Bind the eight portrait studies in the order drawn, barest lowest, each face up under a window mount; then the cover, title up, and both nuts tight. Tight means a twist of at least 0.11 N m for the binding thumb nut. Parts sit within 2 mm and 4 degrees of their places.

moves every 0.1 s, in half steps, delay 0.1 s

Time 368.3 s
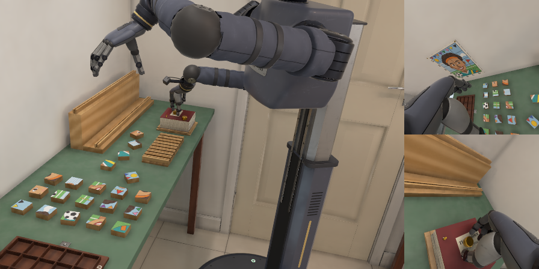C525 R484657633500600500454500589018t515523625i515569626m506543574r490540566l479540559e577609612 L450576493500600500597500525096t515512623i521394624m504394625r487393622l472396602e499534422

Rt500506500i500493500
Rt500505500i500493500
Rt500505500i500493500
Rt500501499i500497499
Rt501505498i501494498m500500499
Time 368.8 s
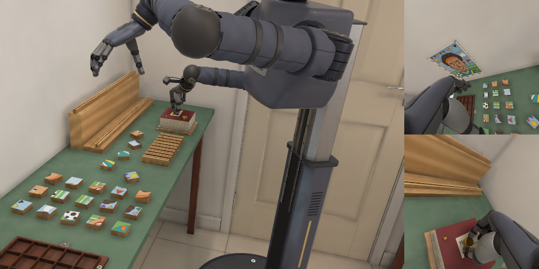C525 R484657633500600501454500589009t515528625i515562626m506544574r490540566l479540559e577609612 L450576493500600500597500525096t515512623i521394624m504394625r487393622l472396602e499534422

Rt501510497i502490496m500500497r500500497l500500498
Rt501514496i502488496
Rt501513497m500500497r500500497l501500497
Ri501490497m500500497r500500497
Rm500500497l501500498
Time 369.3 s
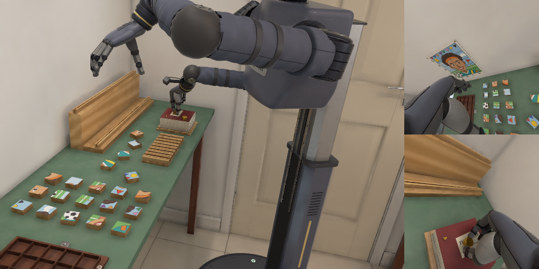C525 R484657633500600500454500589008t515529624i516561625m506544570r490540562l479540556e577609612 L450576493500600500597500525096t515512623i521394624m504394625r487393622l472396602e499534422

Rm500500497r500500497l500500498
R500498500
R500490500i502489496m500500497r500500497l500500498
R498480498
R490478490m500500497r500501498l500501498
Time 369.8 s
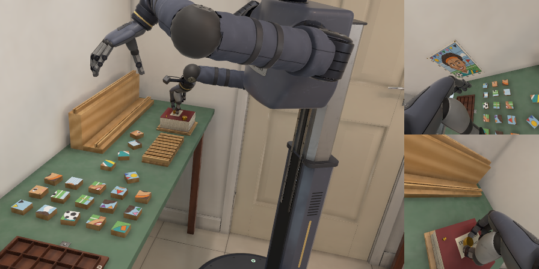C525 R484655633500600500454500589008t515530624i516561625m506544566r490540558l479540553e577609612 L450576493500600500597500525096t515512623i521394624m504394625r487393622l472396602e499534422

R481482479
R471490469498500500500m500501498r499501499
R468496464e464518500
R468500466t502512497m500501498r500501499l500501499e464516500
R473500473e468514496
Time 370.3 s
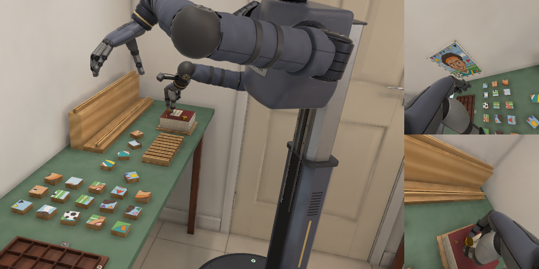C525 R476652625500600500454500589009t515530624i516561625m506545563r490541557l478541552e569613612 L450576493500600500597500525096t515512623i521394624m504394625r487393622l472396602e499534422

R485500483e482508497
Rr499501499
hold
hold
R502506500
R502512500
